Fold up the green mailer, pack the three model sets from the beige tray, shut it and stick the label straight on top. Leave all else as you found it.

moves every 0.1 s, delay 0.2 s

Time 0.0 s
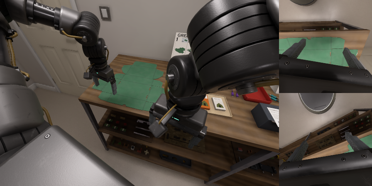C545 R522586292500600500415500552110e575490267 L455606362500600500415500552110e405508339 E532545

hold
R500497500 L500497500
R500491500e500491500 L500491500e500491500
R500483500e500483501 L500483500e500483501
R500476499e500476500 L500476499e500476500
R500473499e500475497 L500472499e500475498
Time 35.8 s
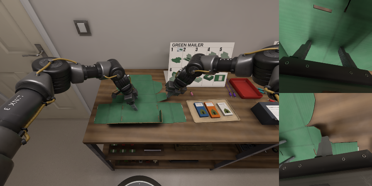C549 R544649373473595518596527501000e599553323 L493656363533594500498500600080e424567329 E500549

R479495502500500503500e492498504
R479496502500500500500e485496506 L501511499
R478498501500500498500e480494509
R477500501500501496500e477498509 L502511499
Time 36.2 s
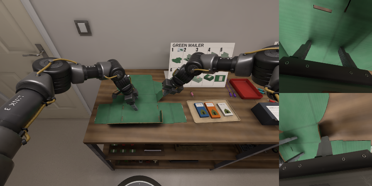C549 R536646373467593517594533502000e600554323 L494657363534594500499500600080e425568329 E500549

R476503501500500496500e475500508
R477508501500500495500e471502509
R480513501500500496500
R481517500499500497500 L502511499
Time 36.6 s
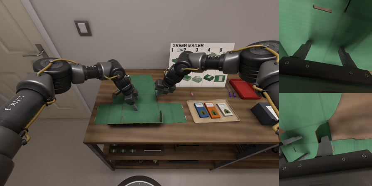C549 R526646373472594517596528502000e590553326 L494657363534594500499500600080e426567329 E500549

R485520500499500498500
R488521501500500499500
R492517502 L501511499
R497509502
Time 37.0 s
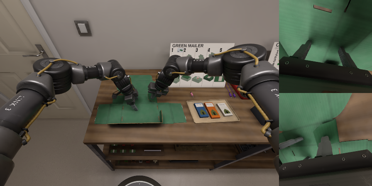C549 R519653372476596517597524501000e580556329 L494657363534594500498500600080e426568329 E500549

R504496501
R512482501
R521474502500500499500
R528476502500500497500
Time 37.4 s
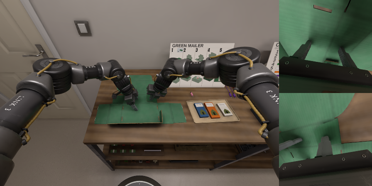C549 R518654372476596517597524501000e578559329 L494657363534594500498500600080e425568329 E500549

R534483502499500496500
R536490503499500495500
R529496503
R515500502500500498500
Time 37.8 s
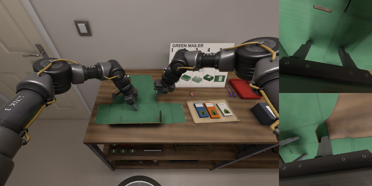C549 R530645373480597517598520501000e586551327 L494657363534594500498500600080e425568329 E500549

hold
hold
R500501502
hold
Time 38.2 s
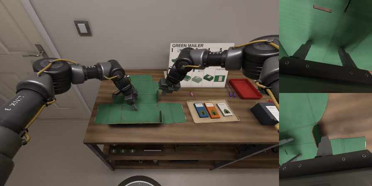C549 R536644373483597517598517501000e590549326 L494657363534594500498500600080e425568329 E500549

hold
hold
R501502502
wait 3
R500502501500500500540 L500490498500500500495
R500498501499500500540e499493500 L497470494
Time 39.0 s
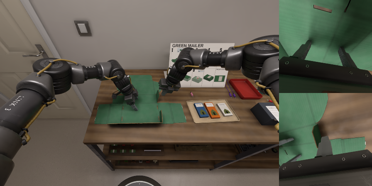C549 R536644373483597517599517501000e590549326 L494657363534594500498500600080e425568329 E500549

R496479500499500499540 L487461486501500501500
R488461499499500498540 L475467473502500502500
R470470498496499495540 L468473465502499503500
R454491499493499491531 L465477464502499503500
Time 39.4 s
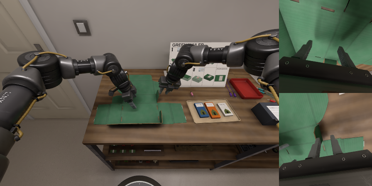C549 R535639372484597516599516501037e589545325 L490646358533595501498500600075e418561327 E500549

R445507501492499489500 L465480465501499503500e461482488
R447515502492500490500 L465481464501500502500e462480487
R463529500495500493500 L470485458501500503500e468486488
R481542499498500496500 L476490453501500503500e476492489
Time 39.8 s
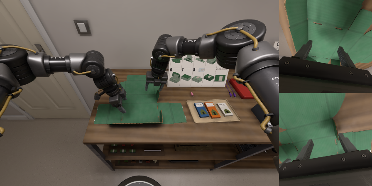C549 R517635373495600507600505501075e567541328 L477636343529596505497496600075e402554324 E500549

R495549498 L483498449500500504500e484498493
R501544500 L489503449500500504500e495500498
R503533501 L491510449500500503500e502503501
R501519501 L490516452500500503500e507509504
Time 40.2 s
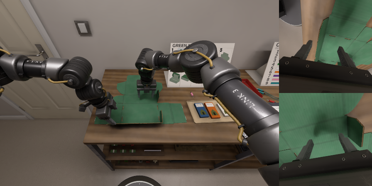C549 R509652373500600503600500501075e545554328 L467634324525597507497494600075e391551320 E500549

R500513499 L490529462500500503500
R500513499 L493538478
L496531491499500502500
L498513499
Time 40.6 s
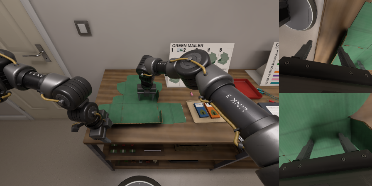C549 R509658374500600504600500501075e543561328 L463642307521597508497493600075e393555322 E500549

L500503502
hold
hold
hold
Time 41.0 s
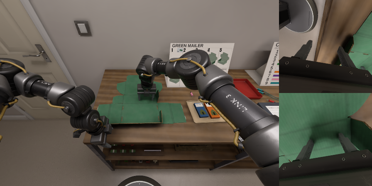C549 R509658374500600504600500501075e543561328 L463648306520598507497493600075e394563321 E500549

hold
L500501504
R499513499 L500501505
hold
hold
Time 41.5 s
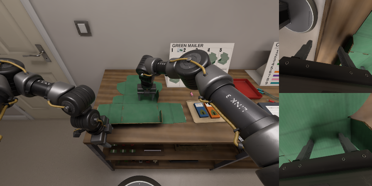C549 R509658374500600504600500501075e543561328 L463648306520598507497493600075e394562321 E500549

L500502504
L497511511499500498500
L494520519499500497500
L491519525498500496500
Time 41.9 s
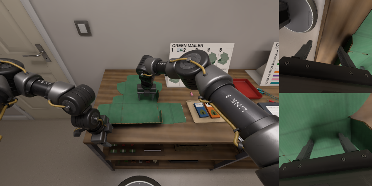C549 R509658374500600504600500501075e543561328 L463648307520598507497493600075e393563321 E500549

L491514530498500495500
L496508533496500494500
L502503533496501493500
L510501531497501493500
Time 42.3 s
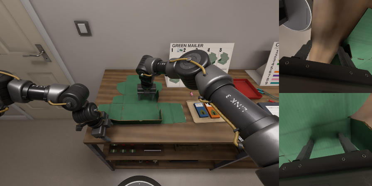C549 R509658374500600504600500501075e543561328 L460655317526596505497496600075e384569315 E500549

L516501527498500494500
L524501522499500495500e514501509
L528501515500500496500
L530501508
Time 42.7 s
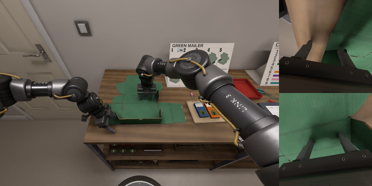C549 R509658374500600504600500501075e543561328 L465655328535594501498500600075e383570314 E500549

L528501502
L518501500
hold
hold
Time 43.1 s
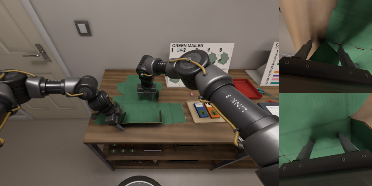C549 R509658374500600504600500501075e543561328 L476655330537593501498500600075e392571319 E500549

hold
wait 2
L500502501
hold
hold
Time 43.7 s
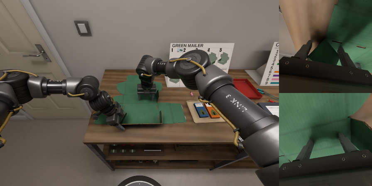C549 R509658374500600504600500501075e543561328 L476655330537593501498500600075e393571319 E500549

hold
L502501502499500500460
L505501502499500500460
L507501503500500500460
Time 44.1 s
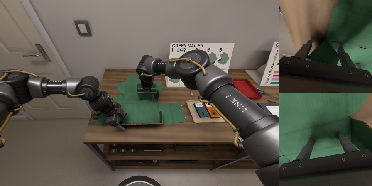C549 R509658374500600504600500501075e543561328 L477655330537593501498500600075e393572319 E500549

L508501503500500500460
L508502503500500500460
L507502502500500500470
hold
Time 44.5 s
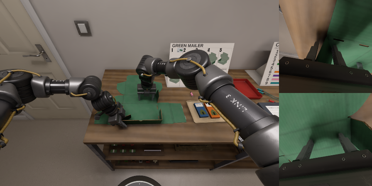C549 R509658374500600504600500501075e543561328 L479655330537593501498500600032e395572320 E500549

hold
L501501503
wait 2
L500501503499500500540
L500501503499500500540
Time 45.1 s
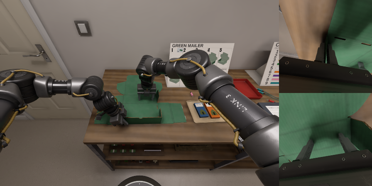C549 R509658374500600504600500501075e543561328 L481655330537593501498500600009e397572321 E500549

L500501503500500500540
L500501502500500500540
L500502502500500500540
L500502502499500500527
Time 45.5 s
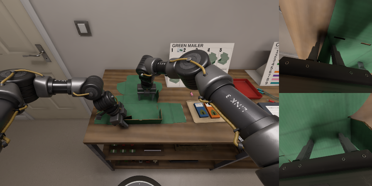C549 R509658374500600504600500501075e543561328 L481655330537593501498500600041e397572321 E500549

hold
hold
L499501502
L494500502
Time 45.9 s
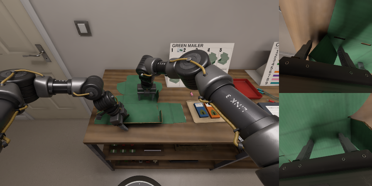C549 R509658374500600504600500501075e543561328 L481655330537593500498500600075e397572321 E500549

L488499502500500500500
L482498502
L476495503500500502500
L469486505500500505500e484479496
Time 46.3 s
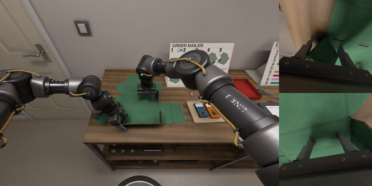C549 R509658374500600504600500501075e543561328 L477655330537593501498500600075e395572320 E500549

L465476507499500507500e486467498
L467466510499500510500e495462502
L474464513499502512500e505461506
L483478519500513511500
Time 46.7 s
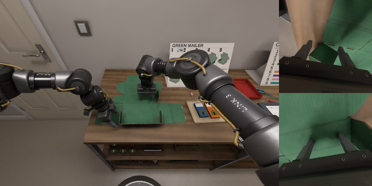C549 R509658374500600504600500501075e543561328 L465647331530595501498500600075e388564318 E500549

L488496525500524509500
L491508527500530507500
L491509529500531506500
L491509528500531506500
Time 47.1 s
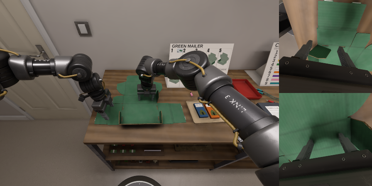C549 R509659374500600504600500501075e543562328 L458640339516599496520500598075e391553321 E500549

L491508529501532506500
L491508528501531506500
L490508529501531506500
L491508529501531507500e531492509
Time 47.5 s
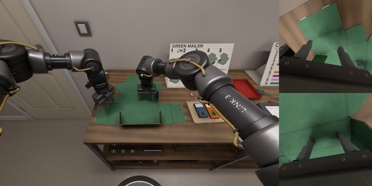C549 R509659374500600504600500501075e543561328 L454644350505600492561503579075e402551325 E500549

L491507530501531507500e532492508
L492508530501531506500e531494506
L491508530501531506500e529498504
L491508530500531506500
